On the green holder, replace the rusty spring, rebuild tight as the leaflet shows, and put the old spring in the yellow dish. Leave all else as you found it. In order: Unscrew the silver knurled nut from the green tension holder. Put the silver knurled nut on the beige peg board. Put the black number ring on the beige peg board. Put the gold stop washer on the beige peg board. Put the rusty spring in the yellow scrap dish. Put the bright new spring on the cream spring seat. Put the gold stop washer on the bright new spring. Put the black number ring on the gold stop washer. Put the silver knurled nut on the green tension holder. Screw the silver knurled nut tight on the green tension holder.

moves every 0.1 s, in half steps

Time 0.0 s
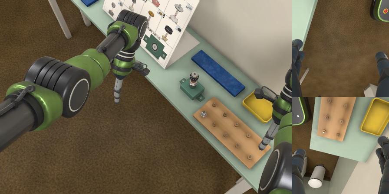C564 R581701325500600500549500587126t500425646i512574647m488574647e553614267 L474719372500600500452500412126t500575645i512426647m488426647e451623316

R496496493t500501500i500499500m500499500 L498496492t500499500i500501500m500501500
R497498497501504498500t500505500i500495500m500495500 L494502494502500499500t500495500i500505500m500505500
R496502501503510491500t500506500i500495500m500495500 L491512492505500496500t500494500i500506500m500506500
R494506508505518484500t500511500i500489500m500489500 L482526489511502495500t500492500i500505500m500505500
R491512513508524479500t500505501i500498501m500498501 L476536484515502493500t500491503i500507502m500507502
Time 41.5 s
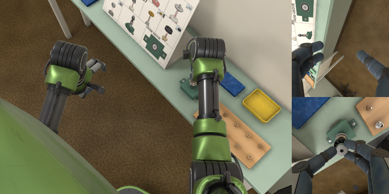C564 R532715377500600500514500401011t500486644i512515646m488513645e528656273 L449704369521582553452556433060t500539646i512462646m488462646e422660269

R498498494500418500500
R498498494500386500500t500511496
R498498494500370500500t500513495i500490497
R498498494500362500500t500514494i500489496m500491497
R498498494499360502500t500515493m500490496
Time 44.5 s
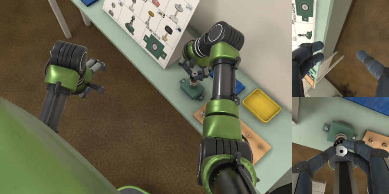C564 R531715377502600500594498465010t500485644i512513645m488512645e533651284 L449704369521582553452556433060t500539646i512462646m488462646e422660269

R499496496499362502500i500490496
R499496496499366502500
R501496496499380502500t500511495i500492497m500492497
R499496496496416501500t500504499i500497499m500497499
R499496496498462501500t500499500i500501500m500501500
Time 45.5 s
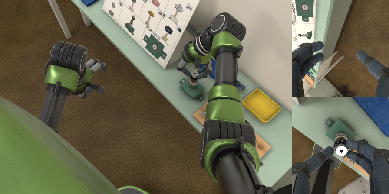C564 R531715377501600499599499484023t500479645i512519646m488519646e534646292 L449704369521582553452556433060t500539646i512462646m488462646e422660269

R499498498502640499500i500503501m500504501
R499500498502640501500
R500500500504638501500t500504500i500497500m500497500
R502500499504632499500t500505500i500495500m500495500
R500498500504620499500t500505500m500495500
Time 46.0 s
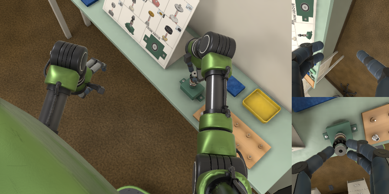C564 R532715377500600498539498408019t500481645i512518647m488518646e530655276 L449704369521582553452556433060t500539646i512462646m488462646e422660269

R500496500504582499500t500505500i500495500m500495500
R500498500504542499500t500502500i500496500m500495500
Rt500503498i500498499m500498499
Rt500509496i500493497m500495498
Rt500513494i500490495m500492496
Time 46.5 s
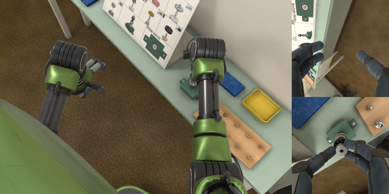C564 R532715377500600500512500401012t500485645i512515646m488514646e528656273 L449704369521582553452556433060t500539646i512462646m488462646e422660269

R499498498t500510496i500492497m500494497
R499498496500478500500i500492497m500493497
R498496494498438501500m500494498
R498498494498400501500
R499498496500376500500t500511496i500491497
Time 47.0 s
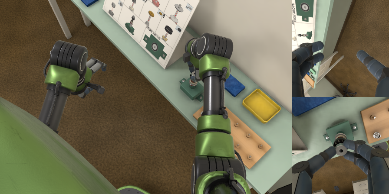C564 R531715377501600499548498412011t500485644i512514646m488512645e529655275 L449704369521582553452556433060t500539646i512462646m488462646e422660269

R499496496501364502500t500513495i500490497m500494498
R499496496501360502500t500514494i500489496m500492497
R499496496501360502500t500515494i500488495
R499496496499360502500t500514494
R501496496499364502500
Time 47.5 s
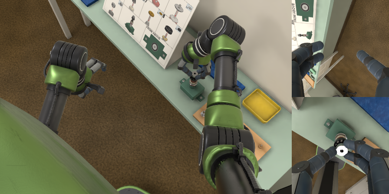C564 R531715377502600500600498495010t500486644i512514646m488512645e534647289 L449704369521582553452556433060t500539646i512462646m488462646e422660269

R501496496497370503500
R501496496499396502500t500507498i500494498m500496499
R499496496498434501500t500501500i500500501m500500501
R499496496498492501500t500499500i500501500m500501500
R499498498498552501500t500497500i500502500m500502500
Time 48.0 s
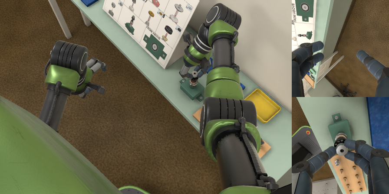C564 R531715377501600500590499544013t500484645i512516647m488514646e534638301 L449704369521582553452556433060t500539646i512462646m488462646e422660269

R499498498500598500500t500496499i500503499m500503499
R499498498500624500500t500495500i500505500m500505500
R499498498502636499500t500495500i500505500m500506500
R499498498502640501500t500496501m500505501
R499500498502640501500
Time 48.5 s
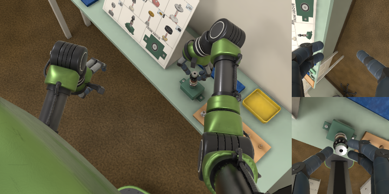C564 R531715377501600499589498454026t500478645i512521646m488521646e533649286 L449704369521582553452556433060t500539646i512462646m488462646e422660269

R499500498504640501500t500499501
R500498500504636499500t500507500i500496500m500496500
R500498500504630499500t500509500
R501496502504600499500t500504500i500496500m500496500
R500498500504560499500t500499500i500496500m500496500
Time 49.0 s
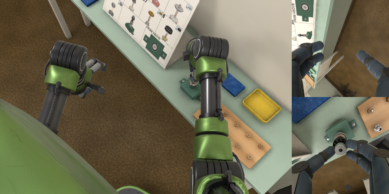C564 R531715377500600499519499402017t500483646i512518646m488517646e528656274 L449704369521582553452556433060t500539646i512462646m488462646e422660269

R502498499501502498500i500496500m500496500
R499500496499444498500i500496500m500496500
R499500496499400498500t500504499i500498499m500499499
R499498498500376500500t500511497i500495498m500495498
R498496499501366502500t500516493i500490496m500491496
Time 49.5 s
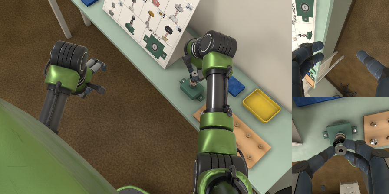C564 R531715377502600499565498424012t500484645i512514646m488512645e530654277 L449704369521582553452556433060t500539646i512462646m488462646e422660269

R499496496499362502500t500516493i500489496m500491496
R499496496499360502500i500488495m500490496
R499494496499360502500
R499494496499366502500
R499496496499372502500
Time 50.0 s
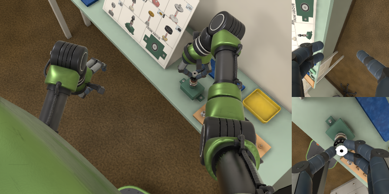C564 R531715377502600500599498515010t500486644i512514646m488512645e534645293 L449704369521582553452556433060t500539646i512462646m488462646e422660269

R499496496499398502500t500507497i500494498m500495498
R499496496499436502500t500499500i500499500m500499500
R497496497498494501500t500498500i500501500m500501500
R498496499499552498500t500497500i500502500m500502500
R498498499499600498500t500497500i500503500m500503500
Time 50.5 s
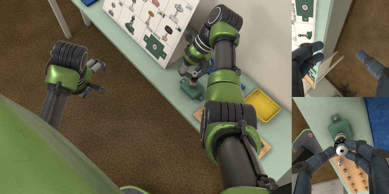C564 R531715377501600500595499532016t500483644i512517646m488515646e534639299 L449704369521582553452556433060t500539646i512462646m488462646e422660269

R499498498500626500500t500497500i500503499m500503499
R499498498501636502500i500503500
R502498499502640501500m500503500
R502498499502640499500t500498501i500502501m500503501
R502498499504640499500t500497501m500503501
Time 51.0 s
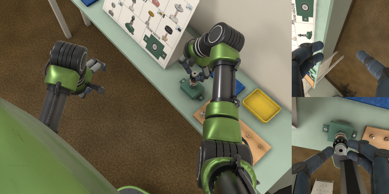C564 R531714377501600498578498437023t500480645i512520646m488519646e532651283 L449704369521582553452556433060t500539646i512462646m488462646e422660269

R500498500504636499500t500502501i500496500m500498501
R500498500504630499500
R501496502504602499500t500504500i500495500m500496500
R501498502504562499500t500505500i500496500m500496500
Rt500499500i500496500m500496500
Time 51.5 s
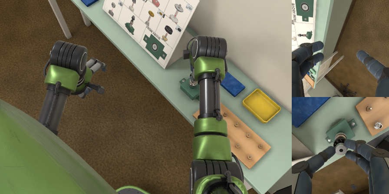C564 R532714377500600500514500401015t500483645i512515647m488515646e528656274 L449704369521582553452556433060t500539646i512462646m488462646e422660269

Rt500502499i500498500m500499500
Rt500507497i500495498m500496498
Rt500510496i500493497m500494497
R499498496499494498500t500508497m500495498
R499498496499458498500t500508497i500493497m500495498
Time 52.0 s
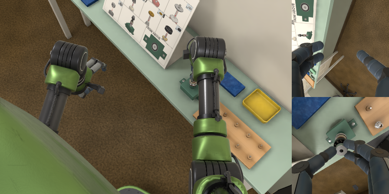C564 R532714377501600500514500401011t500485644i512514646m488513645e528656273 L449704369521582553452556433060t500539646i512462646m488462646e422660269

R497498497500418500500t500509496i500492497m500494498
R497498497500384500500t500510496
R497498497501370502500t500511496i500491497m500493498
R497498497501364502500t500513495i500490496m500492497
R497498497499362502500t500514494i500489496m500491497
